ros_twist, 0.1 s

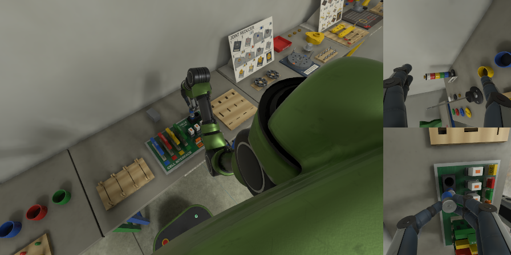R 546 -384 128, -9 0 -100, -100 -3 9, 15, tips 0 -15 144, 12 18 146, -12 16 146. L 498 532 265, 75 55 -37, -29 -22 -93, 126, tips 0 75 145, 12 -74 147, -12 -74 147. Base. Head -37 57. Camera 89 -42 807, 43 -33 -84, -60 -80 0

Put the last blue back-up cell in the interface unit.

right_twist: {linear: {x: -0.014, y: -0.019, z: -0.088}, angular: {x: 0.00, y: 0.00, z: 0.00}}
right_gripper: {position: 0.000}
right_thumb: {thumb_x: 0.000, thumb_y: 0.000, thumb_z: 0.000}
right_index: {index_x: 0.000, index_y: 0.000, index_z: 0.000}
right_middle: {middle_x: 0.000, middle_y: 0.000, middle_z: 0.000}
left_twist: {linear: {x: 0.000, y: 0.000, z: 0.000}, angular: {x: 0.00, y: 0.00, z: 0.00}}
left_gripper: {position: 0.126}
left_thumb: {thumb_x: 0.000, thumb_y: 0.000, thumb_z: 0.000}
left_index: {index_x: 0.000, index_y: 0.000, index_z: 0.000}
left_middle: {middle_x: 0.000, middle_y: 0.000, middle_z: 0.000}
cmd_vel: {linear: {x: 0.000, y: 0.000}, angular: {z: 0.00}}
head: {pan: 0.00, tilt: 0.00}
